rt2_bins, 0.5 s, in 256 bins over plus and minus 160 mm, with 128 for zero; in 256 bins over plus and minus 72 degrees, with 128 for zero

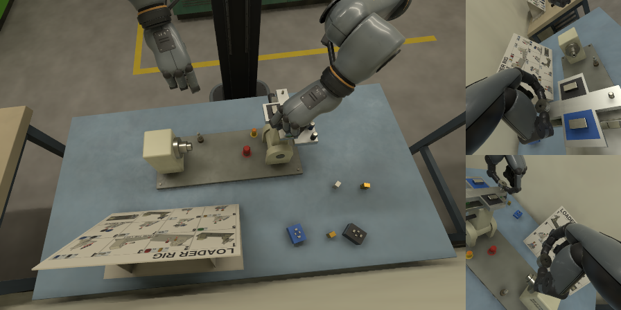R 496 -171 320, 0 0 -100, 97 26 0, 10, tips 17 28 107, 25 63 108, 6 45 64, -13 42 57. L 616 65 272, 0 0 -100, -37 93 0, 9, tips 18 -28 107, 25 -63 109, 6 -45 63, -14 -43 56. Base. Camera 881 -76 752, -40 -1 -92, 10 99 -5

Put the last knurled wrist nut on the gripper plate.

0 128 128 128 128 128 128 255 128 128 128 128 128 128 128 128 128 128 128 128 128 128 125 128 128 128 255 128 128 128 128 128 128 128 128 128 128 128 128 128 128 128
